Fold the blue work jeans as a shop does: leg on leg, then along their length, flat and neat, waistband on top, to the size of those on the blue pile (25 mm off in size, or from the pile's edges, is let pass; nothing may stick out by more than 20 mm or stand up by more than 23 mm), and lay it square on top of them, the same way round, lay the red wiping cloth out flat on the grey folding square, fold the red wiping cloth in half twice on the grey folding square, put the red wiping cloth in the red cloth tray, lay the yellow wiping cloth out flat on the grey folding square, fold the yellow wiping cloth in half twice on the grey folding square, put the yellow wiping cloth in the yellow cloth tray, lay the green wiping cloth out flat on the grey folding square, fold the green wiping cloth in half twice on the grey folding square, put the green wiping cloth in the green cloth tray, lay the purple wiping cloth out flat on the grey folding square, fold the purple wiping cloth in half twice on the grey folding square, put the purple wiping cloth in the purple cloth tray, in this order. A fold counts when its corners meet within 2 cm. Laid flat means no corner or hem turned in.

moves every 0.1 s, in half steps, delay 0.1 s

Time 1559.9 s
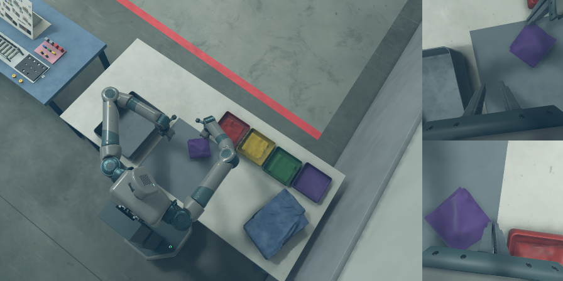C570 R516999453497600496560505580006e544940383 L448999441500600500580500440040e370935473

R491498483
R491498483
R489500485
R491500486
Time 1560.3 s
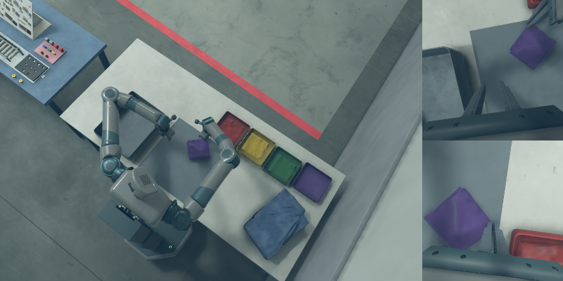C570 R515999451498600496560504580006e544939383 L448999440500600500580500440040e370935473

R491500486501500499500
R494498489
hold
R498494493503500500500
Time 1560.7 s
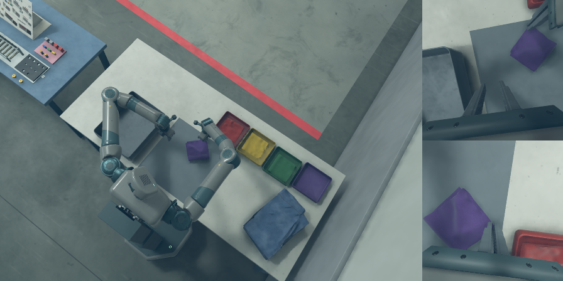C570 R513999449498600497560504580006e545938382 L448999440500600500580500440040e370935473

R498488496
R500480497504500498500e500484500
R500474497504500498508
R501468493503500497500
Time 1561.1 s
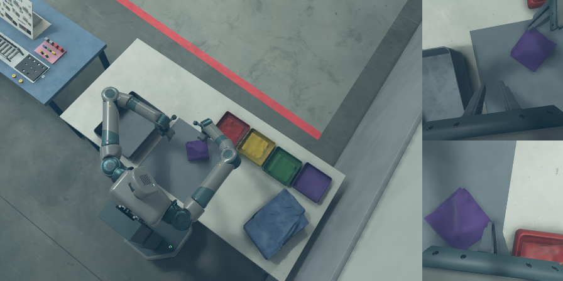C570 R513999449498600498560502580006e546936382 L448999441500600500580500440040e370935473

R501460490504500496513
R502456486506500497500
R501454482506500497507
R502458483506500497500e508462488
